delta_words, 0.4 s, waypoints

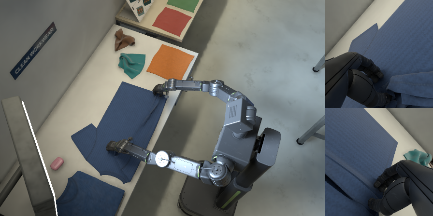R 23 1825 1127, 0 100 0, -92 0 39, 21, tips 13 23 104, 17 57 105, 3 57 105, -11 58 102, -23 59 92. L -255 1823 712, 0 100 -1, 88 0 -48, 30, tips 13 -18 105, 18 -61 105, 3 -61 105, -11 -61 102, -23 -63 92. Base. Camera 2641, 3 87 49, 100 -3 0

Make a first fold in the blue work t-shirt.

R right 23 down 2 near 11 tipaway 0 open 6t500494501i500500500m500500500r500501500l500501500 L down 1 tipaway 1 tipright 1 close 1t500500499i500499500m500500500r500500500l500500500
